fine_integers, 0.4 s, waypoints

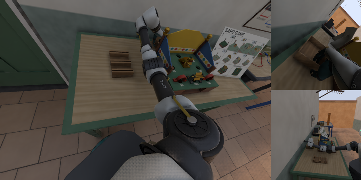R 493 -718 35, -8 -15 -99, -44 -88 17, 31, tips 15 24 124, 24 70 125, 6 70 125, -10 40 66, -21 39 60. Base. Head -46 46. Camera 196 -63 408, 23 -50 -84, -68 -70 22
49338,-71845,3544,28951,-6838,-570,3130,1528,2389,12390,2365,7013,12539,610,7025,12485,-985,3989,6616,-2138,3902,5982,0,0,0,-7997,8006

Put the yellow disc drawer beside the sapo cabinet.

49363,-71823,3578,28955,-6836,-569,1947,1539,2956,12391,2368,6155,12546,608,6338,12490,-970,3997,6657,-2115,3903,6039,-4,8,5,-7990,8006
